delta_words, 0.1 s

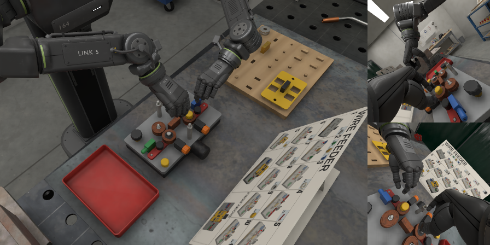R -23 633 484, -1 100 0, 88 1 -48, 17, tips 13 18 105, 13 60 105, 5 36 62, -8 34 56, -18 33 50. L 45 658 548, -27 92 -29, 63 40 66, 5, tips 13 -26 105, 13 -52 105, 6 -37 62, -8 -34 56, -18 -33 50. Base. Camera 778, 0 82 58, 100 0 0

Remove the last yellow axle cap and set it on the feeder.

R right 33 down 5 away 30 cw 6 open 1t500500500i500500500m500500501r500500501l500501500 L right 6 down 14 away 11 tipnear 1 cw 3 tipleft 1 open 1t500500500i500499500m499500500r500500500l500500500 B500500500
